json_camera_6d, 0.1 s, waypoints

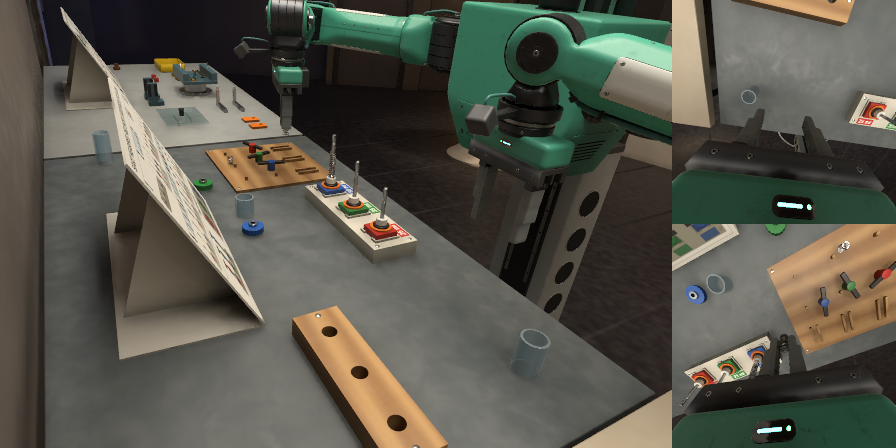R -109 -221 1022, -7 87 48, -23 -48 84, 13. L 208 -4 603, -7 88 48, -47 -45 76, 57. Base. Camera 453, 7 -88 -48
{"right": {"position": [-0.109, -0.221, 1.022], "rotation": [-0.971, 0.050, -0.236, -0.230, -0.483, 0.845], "gripper": 0.013}, "left": {"position": [0.208, -0.004, 0.603], "rotation": [-0.879, 0.168, -0.447, -0.472, -0.453, 0.757], "gripper": 0.057}, "base": [0.000, 0.000, 0.000]}

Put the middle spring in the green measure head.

{"right": {"position": [-0.047, -0.206, 0.959], "rotation": [-0.971, 0.047, -0.236, -0.229, -0.479, 0.847], "gripper": 0.000}, "left": {"position": [0.208, -0.005, 0.604], "rotation": [-0.880, 0.179, -0.440, -0.470, -0.460, 0.753], "gripper": 0.057}, "base": [0.000, 0.000, 0.000]}
